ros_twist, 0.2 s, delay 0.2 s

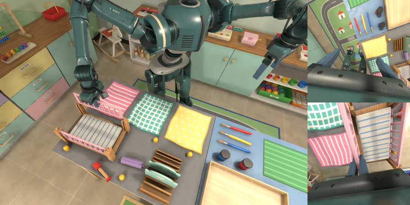R 96 -571 198, -3 -1 -100, 60 -80 0, 7. L 478 45 429, 0 0 -100, 0 -100 0, 110. Base. Camera 620 -605 846, -48 35 -81, 55 84 4

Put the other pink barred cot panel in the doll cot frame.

right_twist: {linear: {x: -0.001, y: 0.000, z: -0.021}, angular: {x: 0.00, y: 0.00, z: 0.00}}
right_gripper: {position: 0.000}
left_twist: {linear: {x: 0.000, y: 0.000, z: 0.000}, angular: {x: 0.00, y: 0.00, z: 0.00}}
left_gripper: {position: 0.110}
cmd_vel: {linear: {x: 0.000, y: 0.000}, angular: {z: 0.00}}
